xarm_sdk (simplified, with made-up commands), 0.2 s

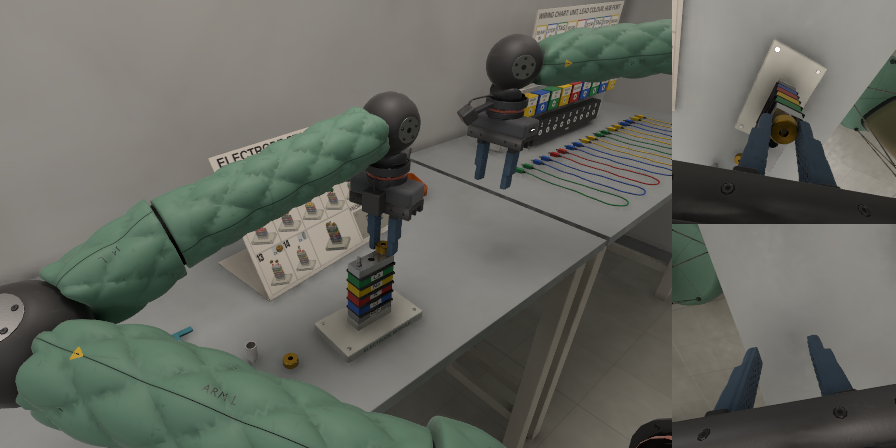R 631 8 221, 0 0 -100, 93 38 0, 46. L 550 258 166, 0 0 -100, -80 -59 0, 24. Camera -14 489 561, 83 -22 -51, -26 -96 -2
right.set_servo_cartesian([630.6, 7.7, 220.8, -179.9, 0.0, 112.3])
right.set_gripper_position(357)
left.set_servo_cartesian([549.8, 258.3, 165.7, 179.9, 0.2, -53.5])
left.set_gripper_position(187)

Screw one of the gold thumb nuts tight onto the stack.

right.set_servo_cartesian([630.8, 7.5, 220.7, -179.9, 0.0, 112.3])
left.set_servo_cartesian([549.2, 258.1, 165.1, 179.9, 0.1, -54.5])
left.set_gripper_position(264)
